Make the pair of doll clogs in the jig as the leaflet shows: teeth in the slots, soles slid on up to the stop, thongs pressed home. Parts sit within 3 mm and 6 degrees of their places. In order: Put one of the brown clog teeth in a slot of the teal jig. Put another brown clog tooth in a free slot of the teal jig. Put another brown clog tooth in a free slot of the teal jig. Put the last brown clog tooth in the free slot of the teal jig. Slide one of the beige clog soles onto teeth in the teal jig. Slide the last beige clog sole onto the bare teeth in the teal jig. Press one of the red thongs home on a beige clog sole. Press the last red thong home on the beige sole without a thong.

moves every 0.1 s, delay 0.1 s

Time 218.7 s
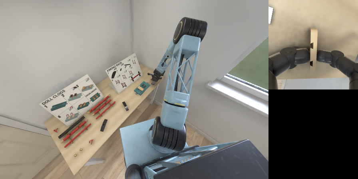C555 R562726449504591542539460583006t500484657i530600674m500513660r470610669e566557375

hold
hold
hold
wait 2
R499498498t500502500
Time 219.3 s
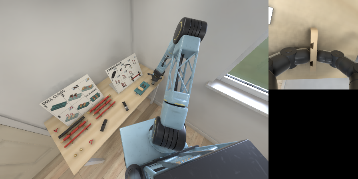C555 R562726449504590542539460583006t500484657i530600674m500513659r470610669e566557375

R499496497t500501500m500498499
R498495495t500500499m500501500r500501500
R498496494t500499500
R497496493
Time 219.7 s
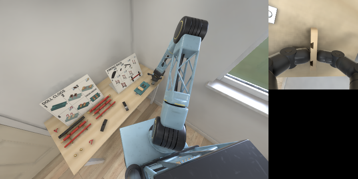C555 R561725447504590542539460583008t500484657i530600674m500514660r470609669e566556374

R496496492t500499500m500501500r500499501
R496495492t500497500m500502500r500500501
R496494493t500493500i500504498m500506499r500502499
R497492495t500491500i500514492m500509500r500508494
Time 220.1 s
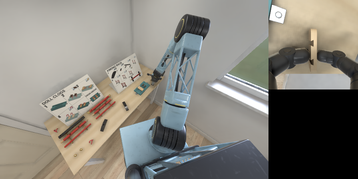C555 R560723444504590543539459583011t500481657i530600674m500516660r470610669e565554372

R498491497499500500500t500489501i500518489m500511500r500511492
R500491500496500500500t500489500i500515489m500511500r500510492
R500492501492501500500t500491500i500510492m500509500r500505495
R499494502489501501500r500505496
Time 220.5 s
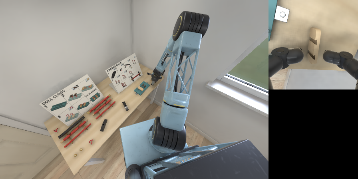C555 R559719443504592539539462584036t500470658i530618663m500529660r470620661e561550370

R498494503488501501500t500497501i500508493r500504496
R500494504488501501500i500505496e451504506
R499495505488501500500t500499500i500503497r500502498e456509508
R500497505486501500500i500501499
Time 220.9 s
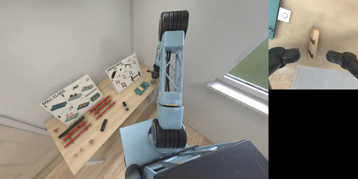C555 R559717444502597524541478588044t500465658i530624658m500532660r470624658e542549372

R499498506487501500500
R500499506489501500500
R501500504492501500500
R501500503495500500500
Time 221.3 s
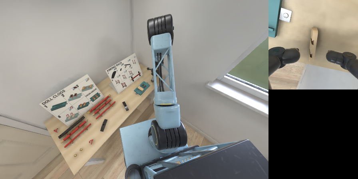C555 R559716446502600507542493590044t500465658i530625657m500532660r470624657e530555376

hold
hold
R500500500500500500500
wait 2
R500504499
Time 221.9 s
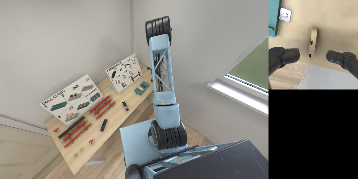C555 R559716446502600504542496591044t500465658i530625657m500532660r470624657e528557377

R499507498500501500500
R498509496
R497509495500502500500
R498508494
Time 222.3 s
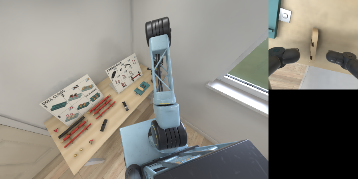C555 R559719446502600504543496590044t500465658i530625657m500532660r470624657e528558378

R497507494500501500500
R496504493500501500500
R495502491500502500500
R496500490
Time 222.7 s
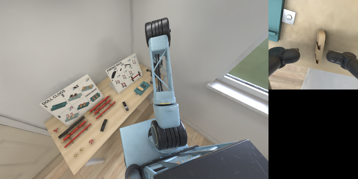C555 R557722443502600504545496589044t500465658i530625657m500532660r470624657e528559379

R496500490500501500500
R496500493500501500500
R497500494500501500500
R498500496
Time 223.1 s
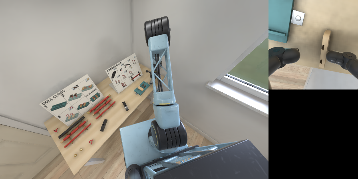C555 R555722439502600504547496588044t500465658i530625657m500532660r470624657e527557377

hold
R500500500
hold
hold
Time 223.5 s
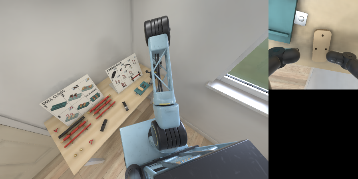C555 R555722438502600504547496588044t500465658i530625657m500532660r470624657e527557377

hold
R503498504
R506497508500501500500
R506502509
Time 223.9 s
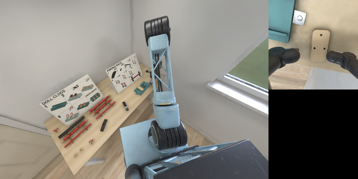C555 R556721439502600504547496588044t500465658i530625657m500532660r470624657e527557377

R504510507500501500500
R502513504
R501513502
R501509500
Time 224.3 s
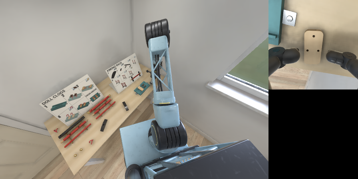C555 R557725442502600503548496587044t500465658i530625657m500532660r470624657e528560380

R501505500
R500502499
hold
hold
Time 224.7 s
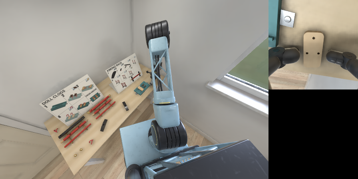C555 R558727442502600504548496587044t500465658i530625657m500532660r470624657e528562381

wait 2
Rt500505500m500497500
Rt500508500m500493500
Rt500511500m500490500
Rt500499500m500499500
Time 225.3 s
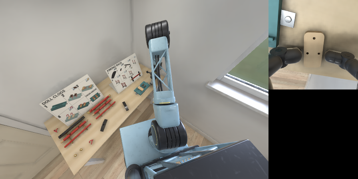C555 R557727442502600504548496587035t500470658i530625657m500528660r470624657e528562381

Rt500500499i500497503m500498499r500496503
Rt500498500i500500499m500499500r500501500
Rt500503500i500500499m500496500
Rt500505501i500502498m500496501
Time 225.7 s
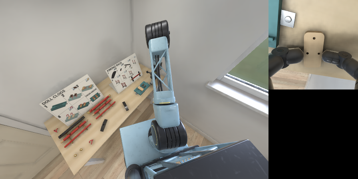C555 R557727442502600504548496587030t500471658i530623658m500525660r470624658e528562381

Rt500505500m500496500
Rt500499500m500499500
Rt500500499i500497503m500496498r500497503
Ri500493506r500493506
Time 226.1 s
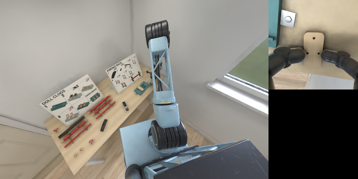C555 R557727442502600504548496587026t500473658i530625657m500523660r470625657e528562381

Rt500502499i500493506r500493506
Ri500492506r500495504
Ri500493505r500495504
Ri500494504r500495504
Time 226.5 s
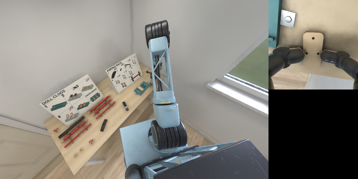C555 R557727442502600504548496587026t500473658i530616664m500522660r470618663e528562381

hold
hold
R500498501i500498501
R500495501
R500487500500501500500
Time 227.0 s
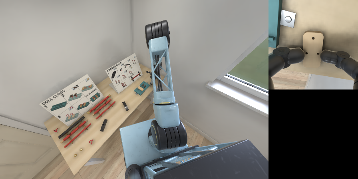C555 R557727442502600504548496587026t500473658i530611667m500522660r470614666e528562381

R498478498500502500500
R491469496500504500500
R481468493500507500500
R468477487500509500500
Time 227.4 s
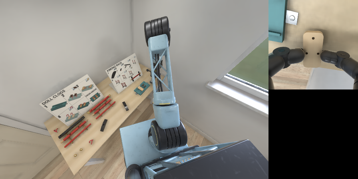C555 R556719441502600504551496586026t500473658i530610667m500522660r470614666e526556377

R458489481500510500500
R458500481499509500500e464495487
R465506486499506500500
R477514491499503500500
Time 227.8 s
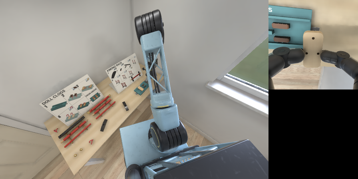C555 R541713435502600504562496578026t500473658i530610667m500522660r470614666e514550369

R488516495
R496513498
R499508500
R500504500
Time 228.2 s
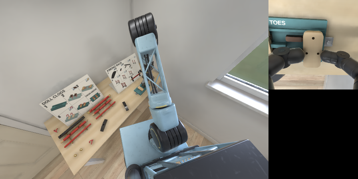C555 R534718432503600503564496576026t500473658i530610667m500522660r470614666e509553370

hold
hold
hold
hold
R501503501499501500500
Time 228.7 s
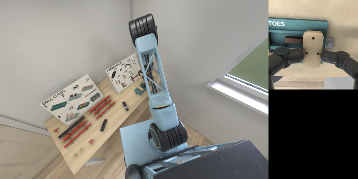C555 R534720432502600503564496576026t500473658i530610667m500522660r470614666e509554371

R502507502499501501500
R502507502499501501500
R502505502
hold
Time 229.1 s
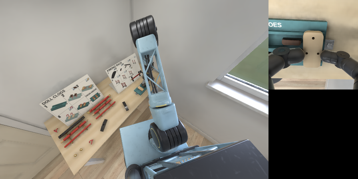C555 R535722433501600502565498576026t500473658i530610667m500522660r470614666e510556373

hold
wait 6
R500501500
R499501500
R497501498
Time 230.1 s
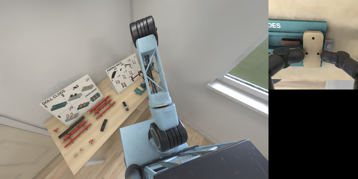C555 R535722433501600502565498576026t500473658i530610667m500522660r470614666e510556373

R496501497
R495501496
R496501496
R497501496
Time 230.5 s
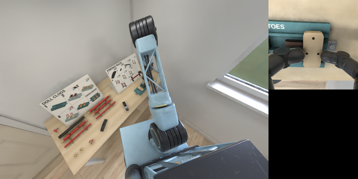C555 R533722432502600502565498576026t500474658i530610667m500523660r470614666e509556373

R500500500m500496499
hold
hold
hold
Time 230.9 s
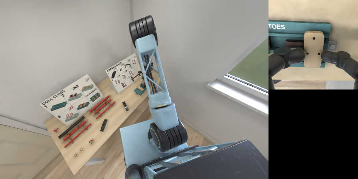C555 R533722432502600502565498576026t500474658i530610667m500523660r470614666e509556372

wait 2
R501501500
R503501500
R505501501
hold
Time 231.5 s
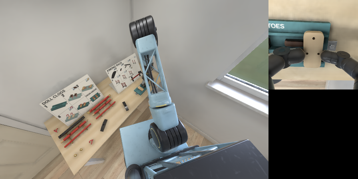C555 R534722432502600502565498576026t500474658i530610667m500523660r470614666e509556373

R501501500
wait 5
R500501500500499500500
R499502500
R498502500
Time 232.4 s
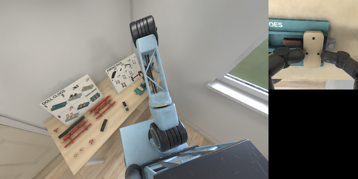C555 R535722432501600502565498576026t500473658i530610667m500523660r470614666e510556373

R497502498
R496502496
R495502495
R495502495
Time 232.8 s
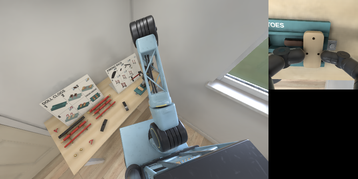C555 R534722431502600502565498576026t500473658i530610667m500523660r470614666e510556373

R496502495
R496502495
R496502495499500500500
R496502496
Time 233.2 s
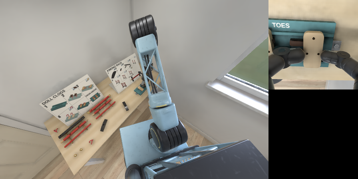C555 R532722430502600502565498576026t500473658i530610667m500523660r470614666e509555372

R496502496
R496502495
R495502495
R495502495
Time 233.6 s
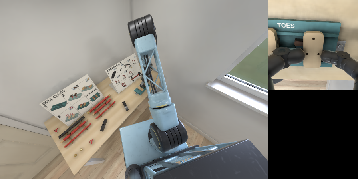C555 R531722428502600501565498576026t500473658i530610667m500523660r470614666e508554371

R496502495
R496502495
R496502496t500502499m500497500
R495502495
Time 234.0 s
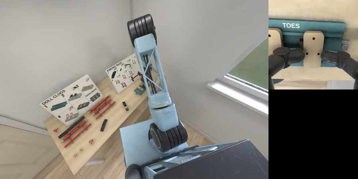C555 R530722426502600501565498576026t500474658i530610667m500523660r470614666e507554370

R496501495
R497501496
R498501498
Rt500502499
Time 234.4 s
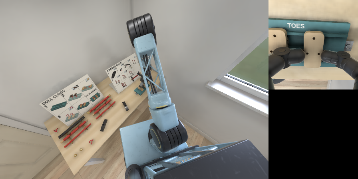C555 R528722425502600501565498576026t500474657i530610667m500523660r470614666e507553370

hold
hold
R500500500500500500500
hold
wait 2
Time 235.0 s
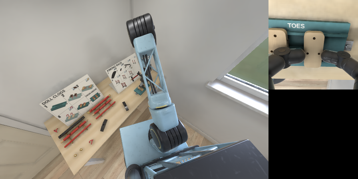C555 R528722425502600501565498576026t500474657i530610667m500524660r470614666e506553369

Rt500501500m500498500
Rt500501500m500499500
Rt500499500m500501500
hold
Rt500498500m500502500
Rt500498500m500502500
Rt500497500m500504500
Ri500502499r500501499
